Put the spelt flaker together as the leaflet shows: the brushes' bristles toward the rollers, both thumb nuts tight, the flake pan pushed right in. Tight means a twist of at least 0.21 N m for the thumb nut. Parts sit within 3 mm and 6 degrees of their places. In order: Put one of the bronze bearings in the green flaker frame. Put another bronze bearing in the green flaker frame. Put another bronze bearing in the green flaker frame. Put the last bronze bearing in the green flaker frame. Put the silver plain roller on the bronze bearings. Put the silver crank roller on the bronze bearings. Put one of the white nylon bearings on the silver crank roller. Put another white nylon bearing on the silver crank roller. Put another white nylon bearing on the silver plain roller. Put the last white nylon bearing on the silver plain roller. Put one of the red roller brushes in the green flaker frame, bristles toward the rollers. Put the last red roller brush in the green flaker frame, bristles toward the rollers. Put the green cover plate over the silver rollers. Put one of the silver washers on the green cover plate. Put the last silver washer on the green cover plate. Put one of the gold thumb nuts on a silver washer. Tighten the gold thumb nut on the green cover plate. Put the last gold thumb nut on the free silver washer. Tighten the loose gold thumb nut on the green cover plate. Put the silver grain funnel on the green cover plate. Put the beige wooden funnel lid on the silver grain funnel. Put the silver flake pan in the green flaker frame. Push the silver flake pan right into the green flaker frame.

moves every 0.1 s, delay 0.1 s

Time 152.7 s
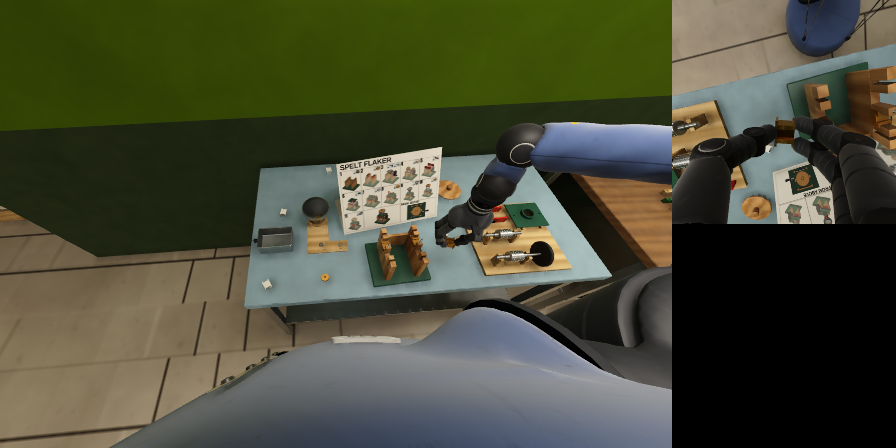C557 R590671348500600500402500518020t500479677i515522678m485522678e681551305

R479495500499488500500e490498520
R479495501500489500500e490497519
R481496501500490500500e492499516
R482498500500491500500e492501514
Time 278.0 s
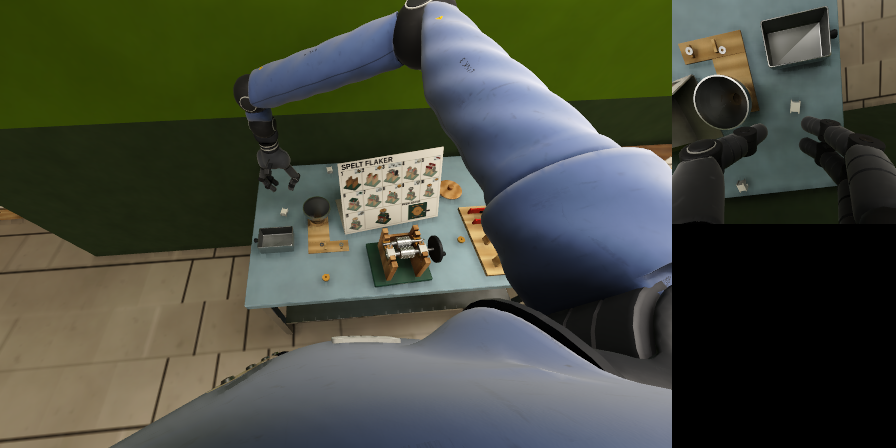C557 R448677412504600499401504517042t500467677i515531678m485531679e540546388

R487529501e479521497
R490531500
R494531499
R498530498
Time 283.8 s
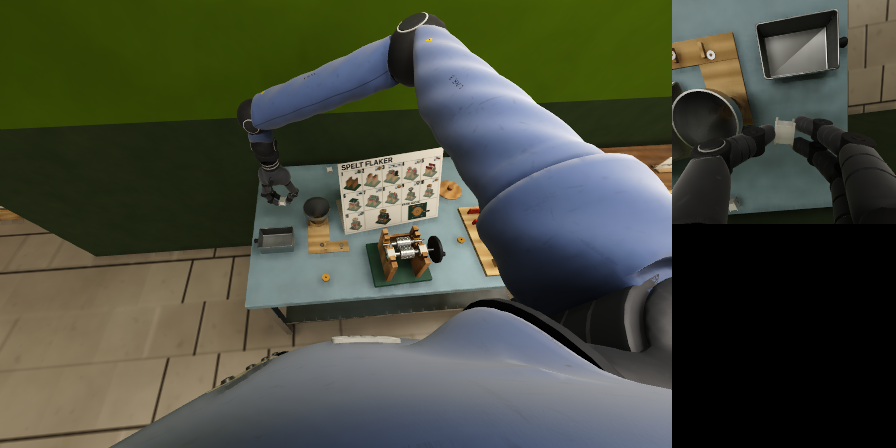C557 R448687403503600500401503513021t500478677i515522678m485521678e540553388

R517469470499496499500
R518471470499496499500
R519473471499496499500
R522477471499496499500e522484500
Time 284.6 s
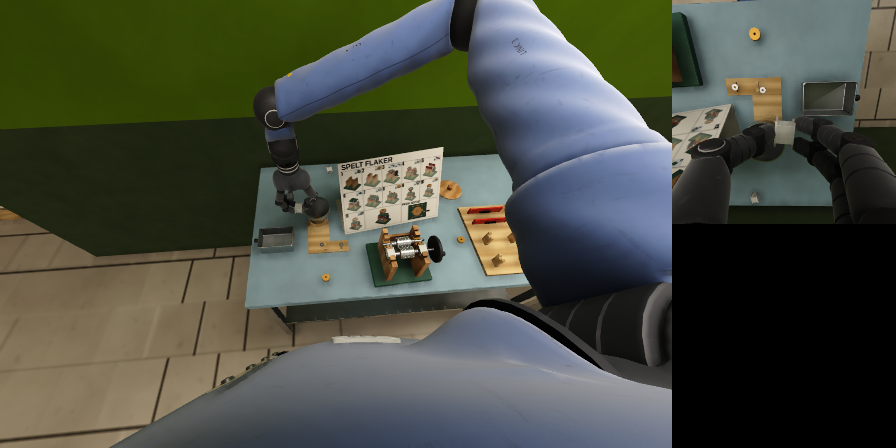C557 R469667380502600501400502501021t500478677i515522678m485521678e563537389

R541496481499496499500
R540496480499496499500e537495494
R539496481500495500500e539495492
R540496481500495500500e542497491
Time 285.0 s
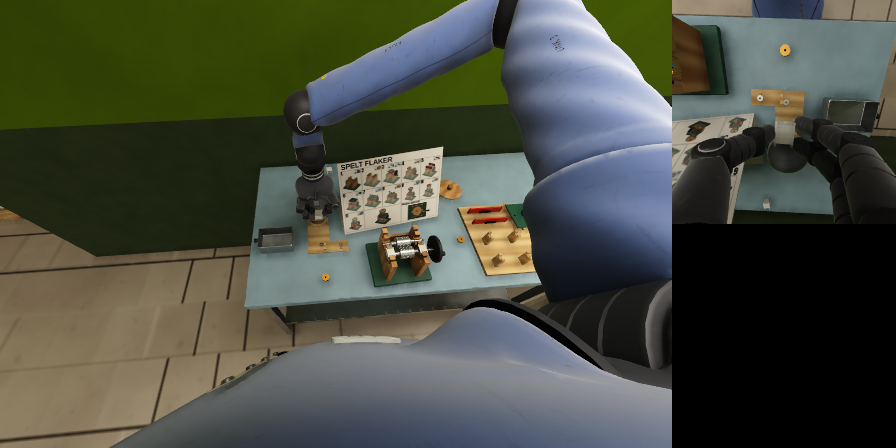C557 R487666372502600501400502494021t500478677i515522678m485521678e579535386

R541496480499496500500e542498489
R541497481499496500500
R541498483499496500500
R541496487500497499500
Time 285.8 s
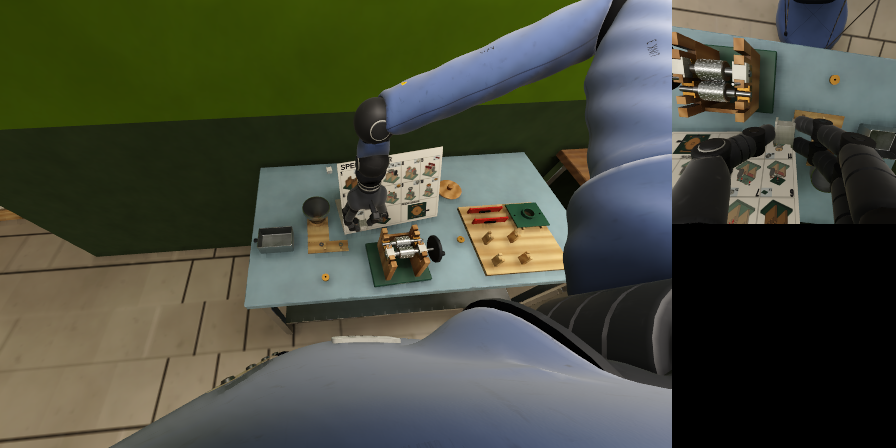C557 R524664361501600501401501486021t500478677i515522678m485521678e616533374

R544500496e550502470
R544499497e550503467
R543498498e547502466
R540498497e545502465
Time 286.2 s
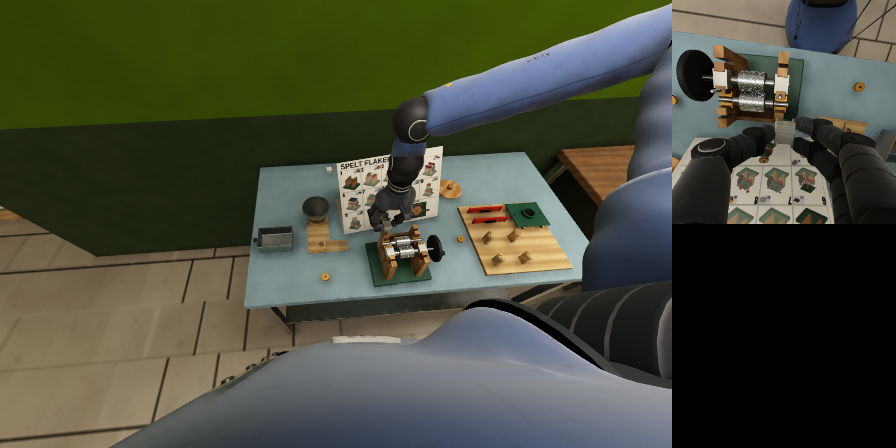C557 R543664360501600501401501486021t500478677i515522678m485521678e636534361

R537499497e540504466
R535498498e537504466
R533498499e534503467
R531500498e530506468
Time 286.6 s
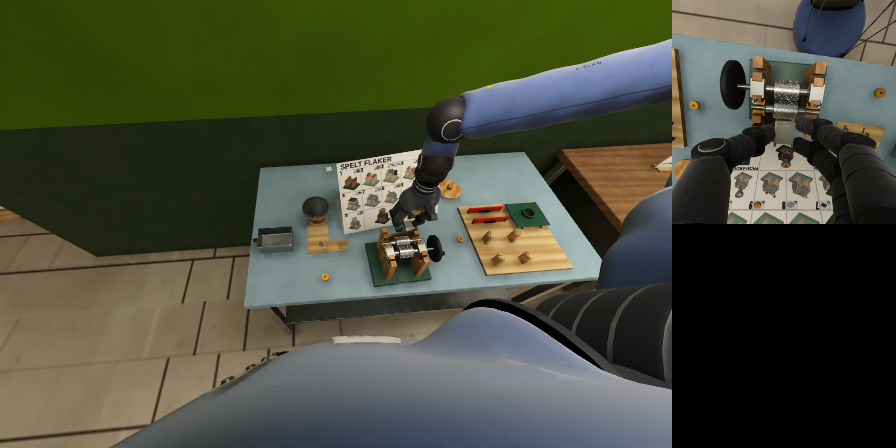C557 R559664360501600500401501485021t500478677i515522678m485521678e653534347

R526502498e525507472
R520505498e519507478
R513508499e512507486
R508513499e507508492
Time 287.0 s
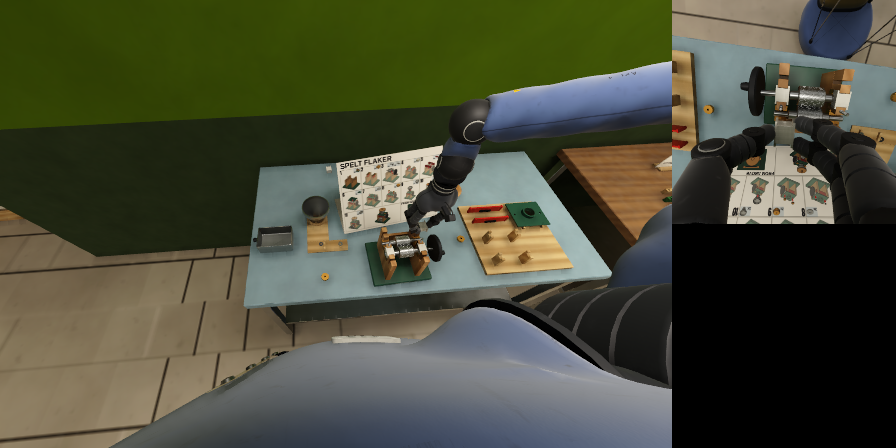C557 R570665359501600500401501486021t500478677i515522678m485521678e663536336

R503515499e503509497
R500516499e502509499
R499514498e502510499
R499512498e502512497
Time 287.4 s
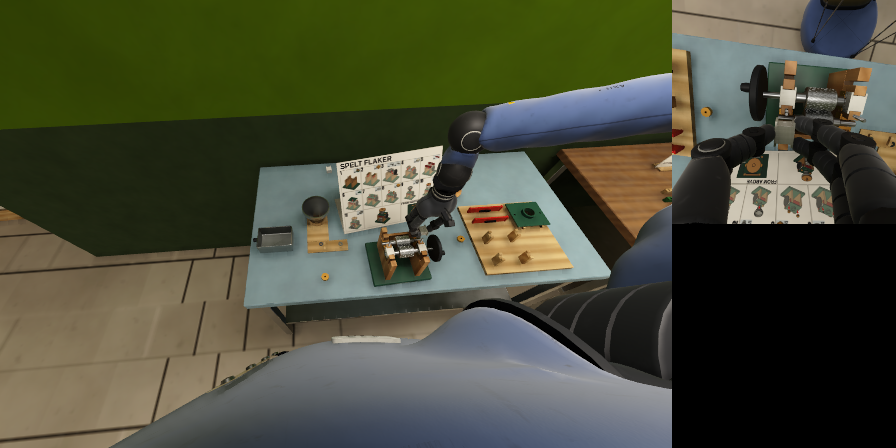C557 R572673360502600500401502486021t500478677i515522678m485521678e664540335

R499510498
R500509498e505514494
R499504499e505508494
R499504498
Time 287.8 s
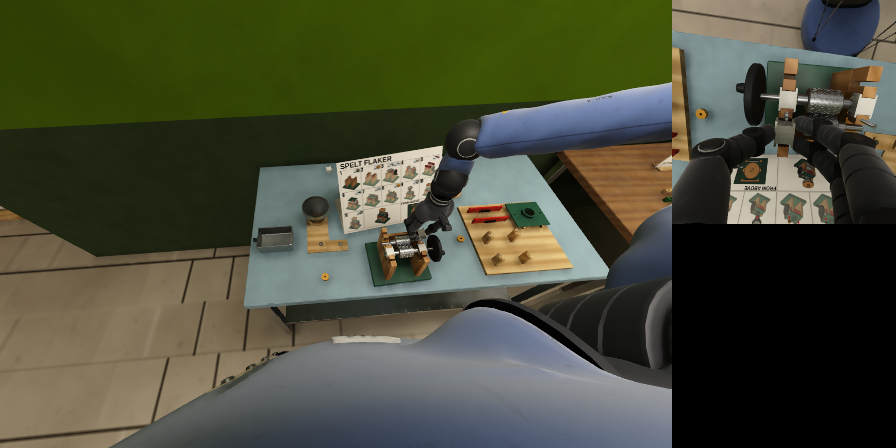C557 R572678359502600500401502486021t500478677i515522678m485521678e664544335

R498501499
hold
R499498499
hold
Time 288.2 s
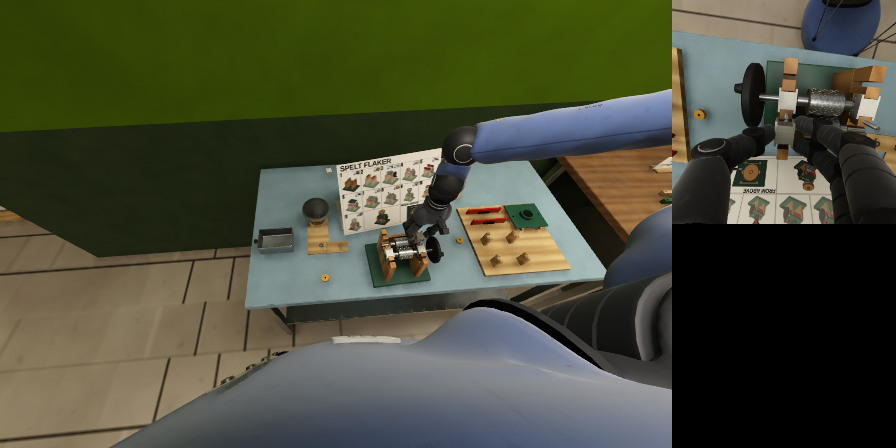C557 R571681359502600500401502486021t500478677i515522678m485521678e663548336

hold
R499499499
R498500500
hold
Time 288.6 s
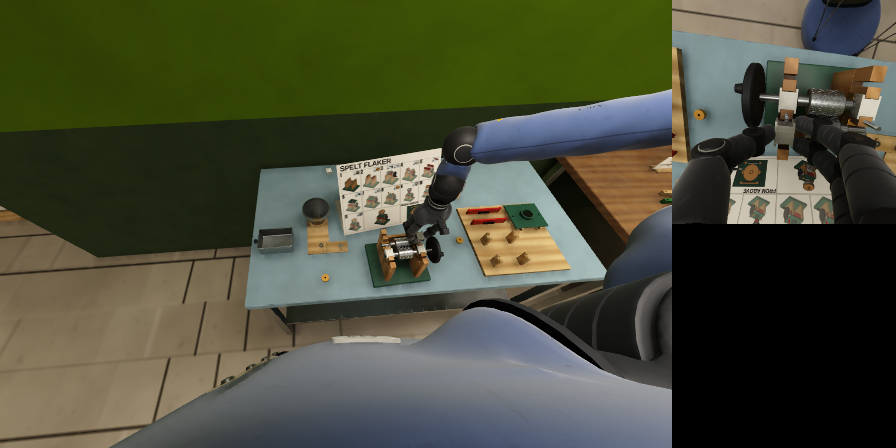C557 R571681359502600500401502486021t500478677i515522678m485521678e663548336

hold
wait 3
R499499498
R499500498
hold
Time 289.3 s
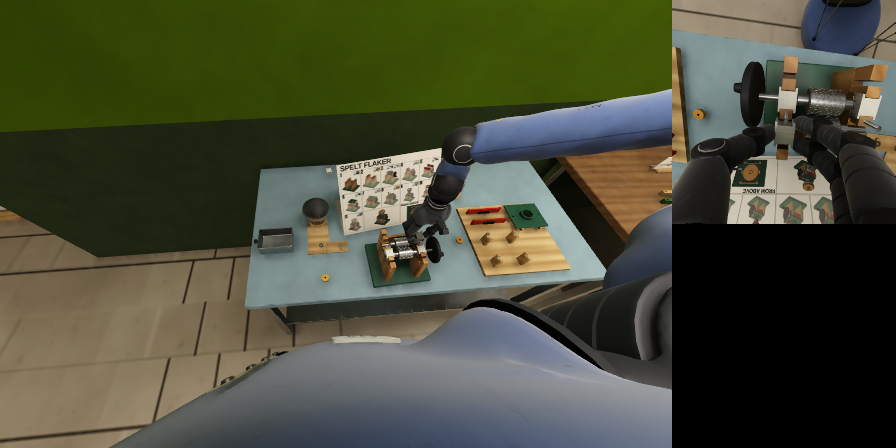C557 R571682359502600500401502486021t500478677i515522678m485521678e663548336

R499500499
R499500499
R499501498
hold
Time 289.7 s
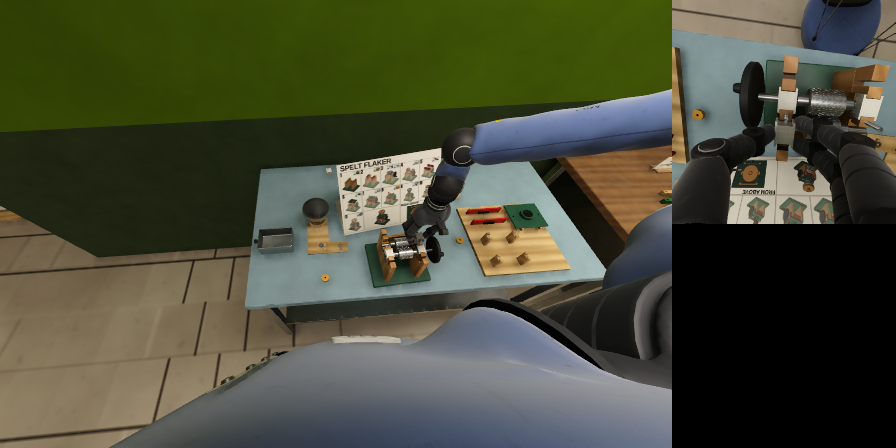C557 R571682359502600500401502486021t500478677i515522678m485521678e663548336

R499500499
R499500499
R499500499
R499500499
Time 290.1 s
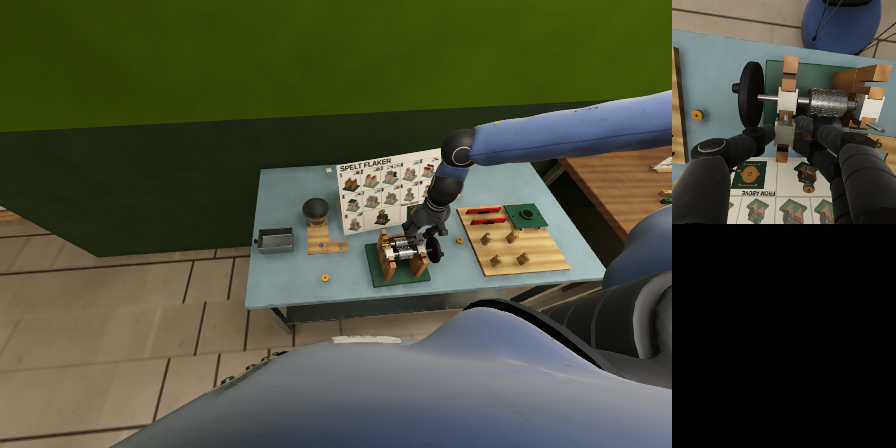C557 R571683359502600500401502486021t500478677i515522678m485521678e663549336

R499500499
R499500499
R499500498
R500500498
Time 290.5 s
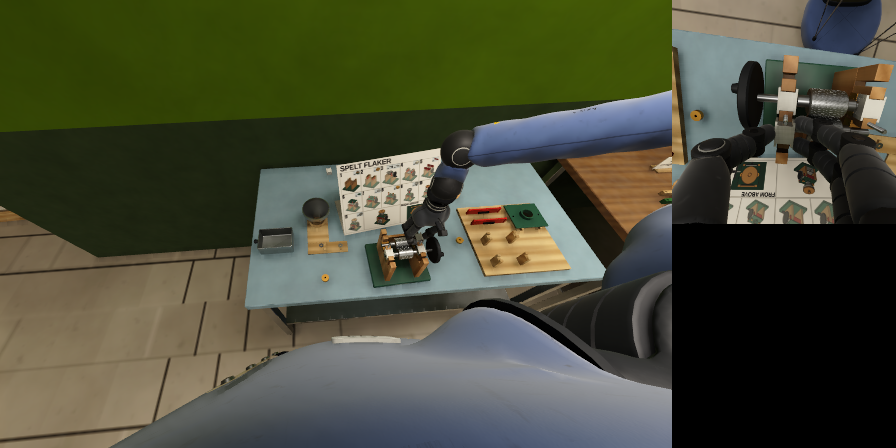C557 R571684359502600500401502486021t500478677i515522678m485521678e663549336

R500500499
hold
hold
hold
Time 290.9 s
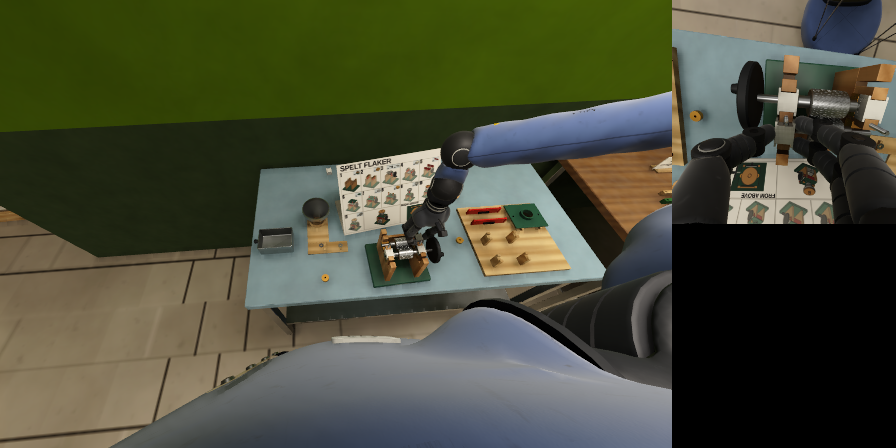C557 R571684359502600500401502486021t500478677i515522678m485521678e663549336

R499498499t500504499i500497499m500497499
R499497499t500501500i500499500m500499500
Rt500498500i500502500m500502500
Rt500497500i500503500m500503500
Rt500497500i500504500m500503500
Ri500502500
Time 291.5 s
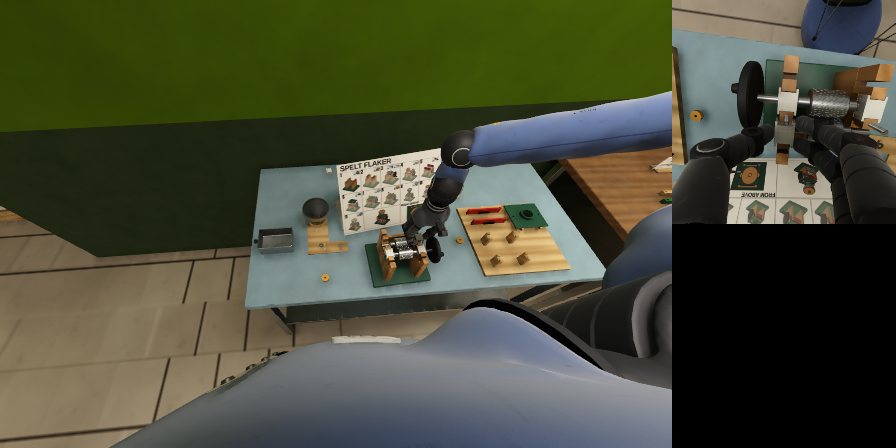C557 R571684359502600500401502486025t500476677i515524678m485523679e663549336

Rt500498500
Ri500499500
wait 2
R499495499
R499490499
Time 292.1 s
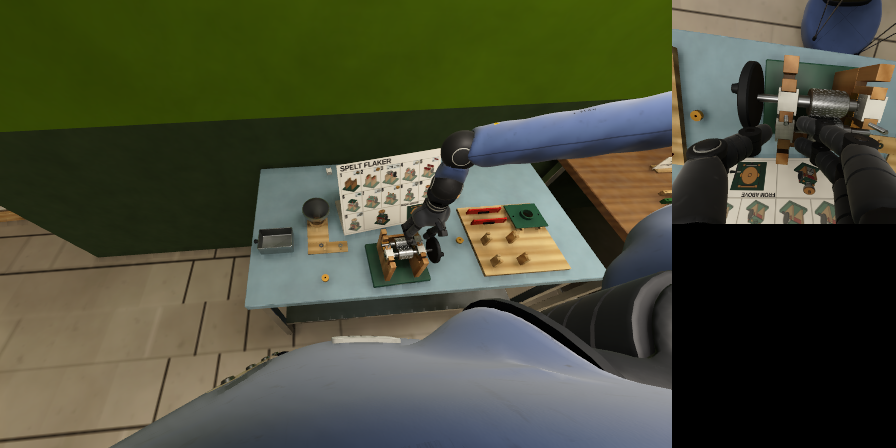C557 R571684359502600500401502486029t500473677i515525678m485525679e663549336

R498485498
R498482498
R499478498
R499474499
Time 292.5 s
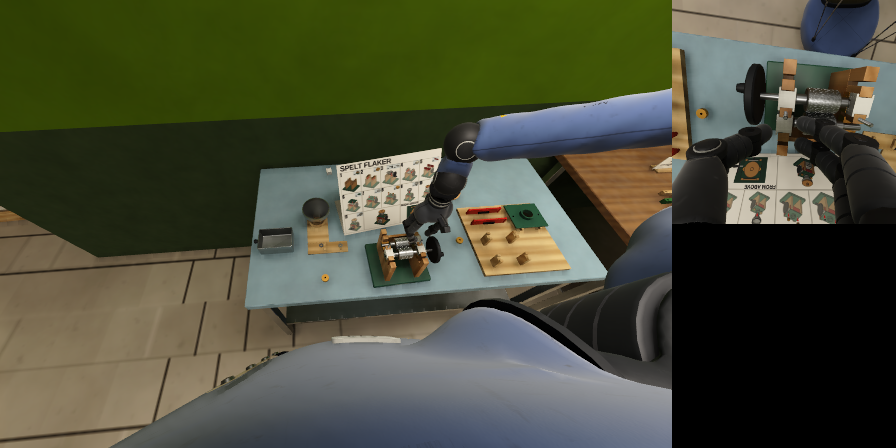C557 R571677359502600501401502486029t500473677i515525678m485525679e664547335

R498470500
R495468502t500499500i500501500m500501500e503485496
R488469508e495483506
R480470516t500498500i500502500m500502500e487484516
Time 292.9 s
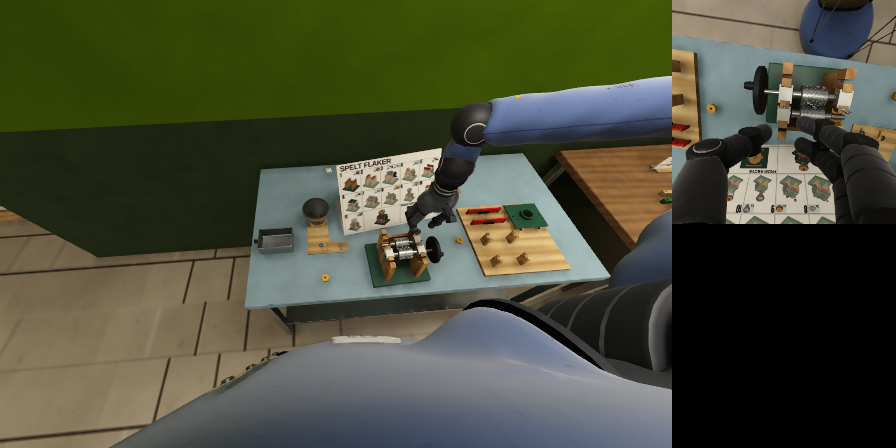C557 R570665361501600501401501486030t500473677i515525678m485525679e665543333

R473473523499499499500e480486524
R467474528t500498500i500503500m500503500e473484529
R466477529500499499500i500502500e471486529
R465475529t500498500i500503500m500503500e469479528
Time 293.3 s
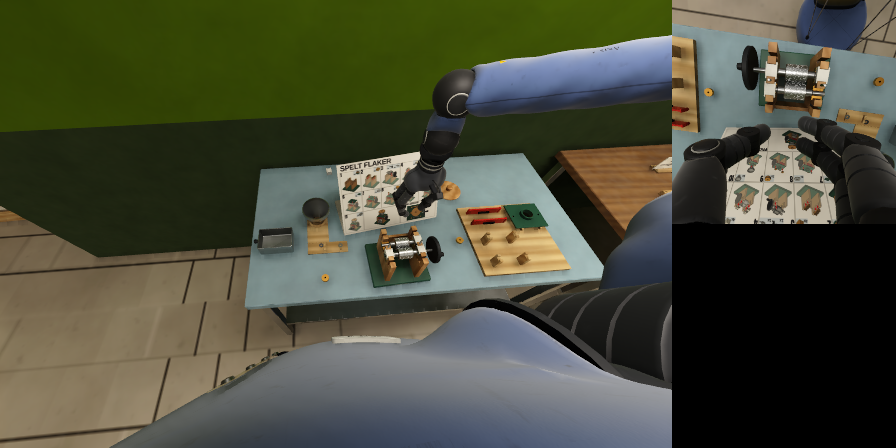C557 R558653371502600500401502485034t500471677i515528678m485528679e656534344

R465475527500499500500e466468526
R466476528t500498500i500502500e464465524
R467476528500499499500e467474521
R467477529t500498500i500502500m500502500e469483520
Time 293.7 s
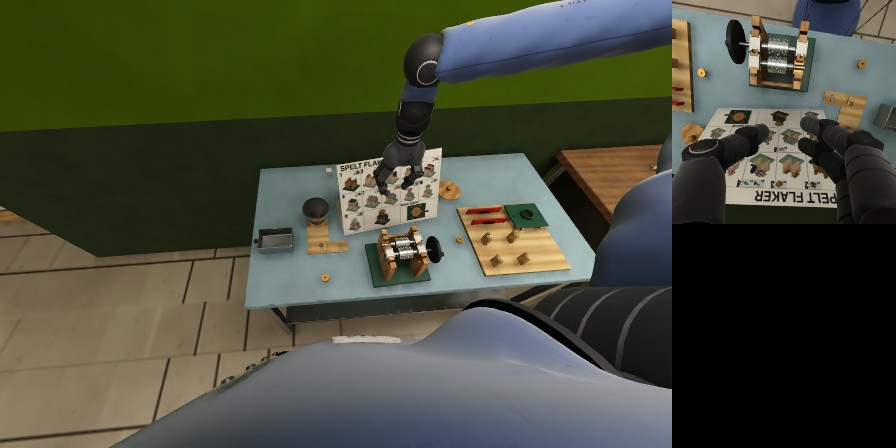C557 R544643384503600500401503483038t500469677i515530678m485530679e641522356

R468481530501499500500e470489518
R468484533e467481517
R470490537e463479517
R472494540m500500499e464487516
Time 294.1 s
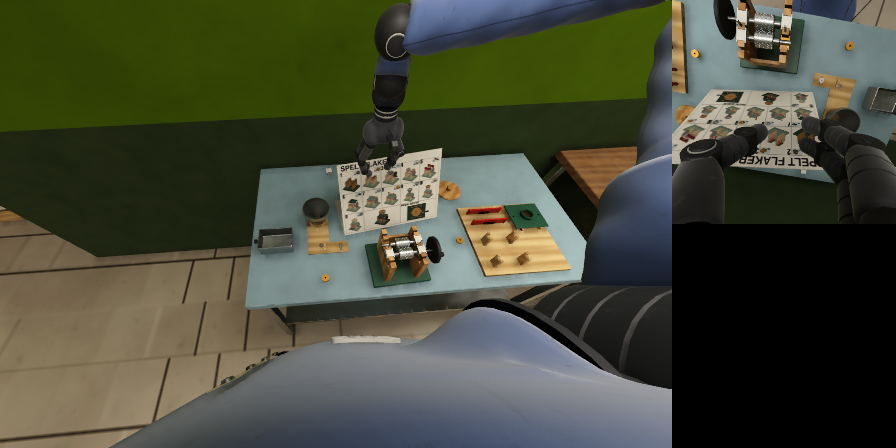C557 R531637399503600500402503482042t500467677i515532678m485532679e625514365

R473498542e467498516
R475498542e468503516
R475498542e466503516
R474499541t500500499e464505516
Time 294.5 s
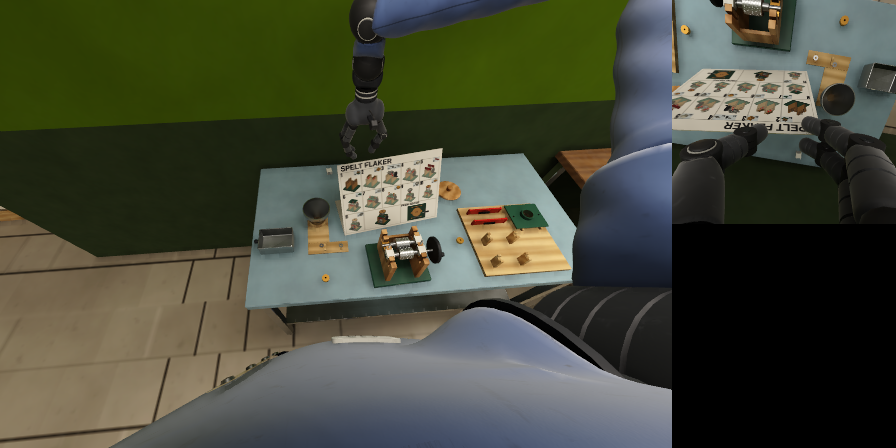C557 R520636418503600500402503482042t500467677i515532678m485531678e610510372

R473499540e463506515
R472498541e461506514
R474497541e460507513
R474497541e459508513
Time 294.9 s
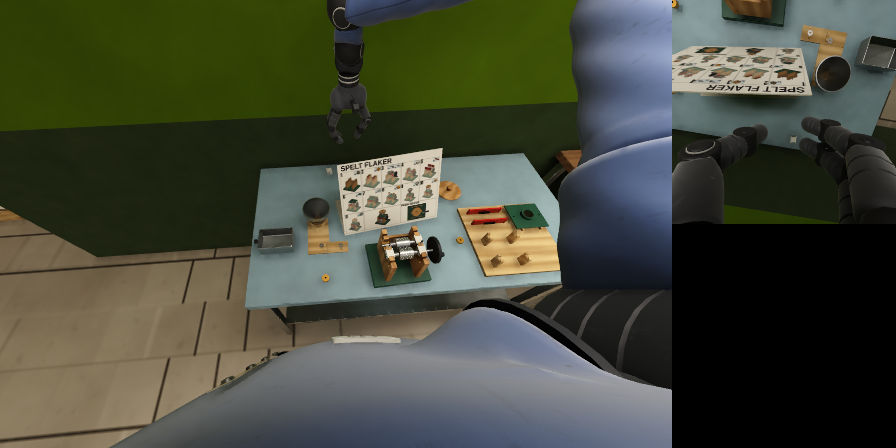C557 R509635436503600500402503482042t500467676i515532678m485531678e593510378

R475498541e457509512
R475500541e454511511
R478506538e455516510
R482514535e457521510
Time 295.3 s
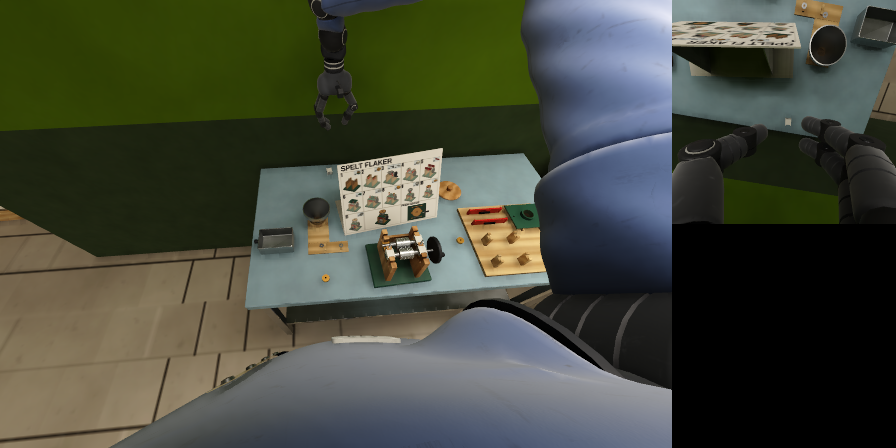C557 R499636455503600500402503482042t500467676i515532678m485531678e575513383

R487526529e465532510
R492536524e471539509
R495544521
R496545520
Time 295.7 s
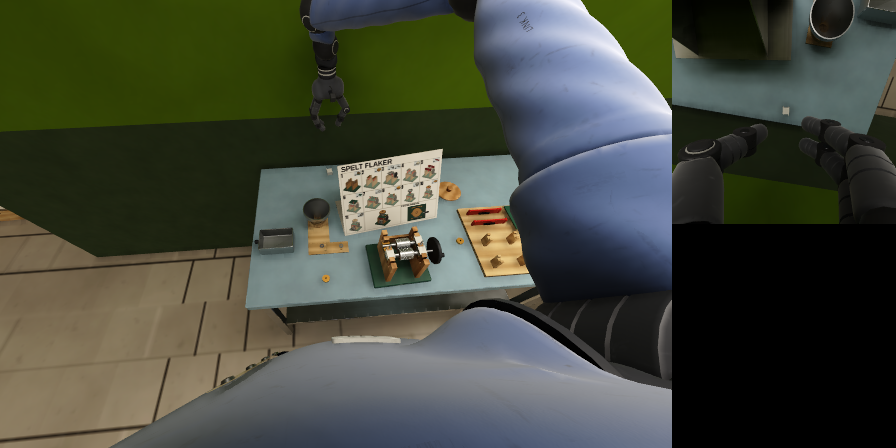C557 R494649468503600500402503482042t500467676i515532678m485531678e560525387

R495546517
R496545514
R497547508
R499548503
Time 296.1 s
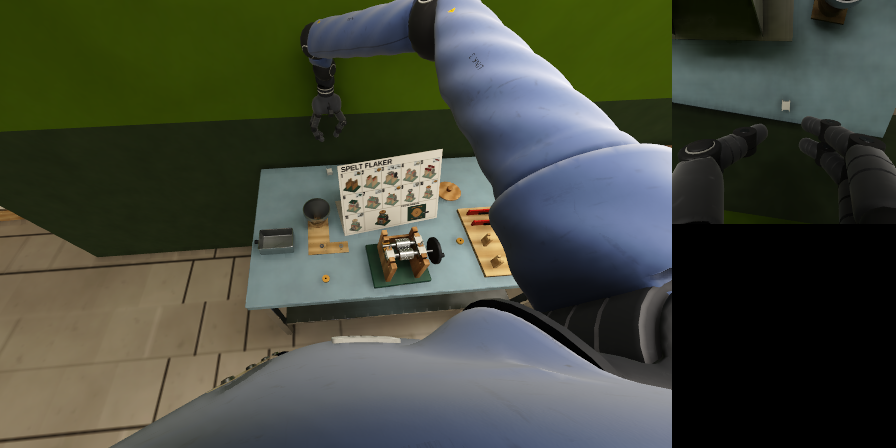C557 R492669475503600500402503482042t500467676i515532678m485531678e548541388

R500548499
R501545498
R501541498
R500537498
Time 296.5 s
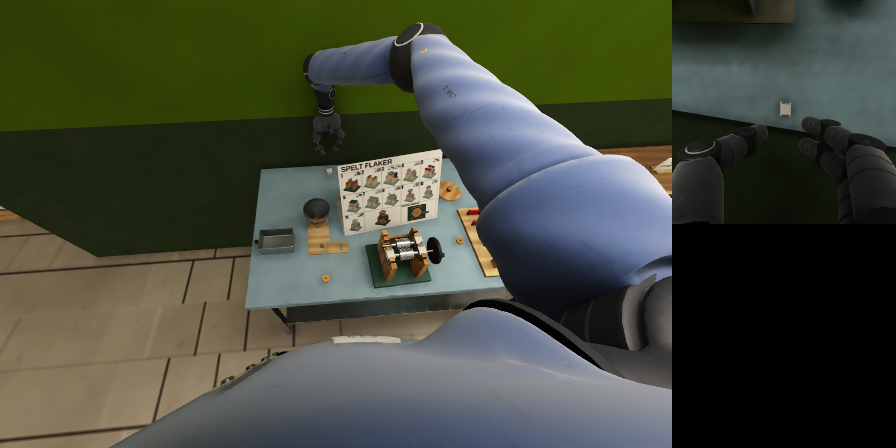C557 R492689476503600500402503482042t500467676i515532678m485531678e541557387

R500531498
R500527498
R499522497
R500518497
